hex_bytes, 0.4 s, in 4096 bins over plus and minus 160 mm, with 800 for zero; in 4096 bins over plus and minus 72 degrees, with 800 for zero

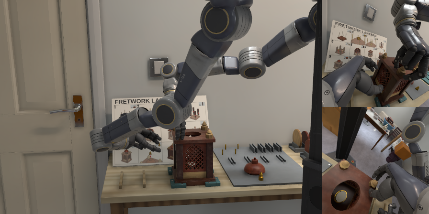R 55 395 1353, 0 100 0, 6 0 -100, 33, tips 15 23 124, 24 71 126, 6 71 125, -10 40 66, -21 39 60. L -26 437 1369, 86 49 13, 3 22 -98, 51, tips 15 -14 125, 24 -80 126, 6 -80 126, -10 -40 66, -21 -39 59. Base. Camera 581, -1 21 98, 100 3 0

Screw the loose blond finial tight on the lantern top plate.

7FC801801800800800C628018368008017887FA8007AA80180080080080080080080080080080080080076F800800800800800800800800800800800800800800800800800800
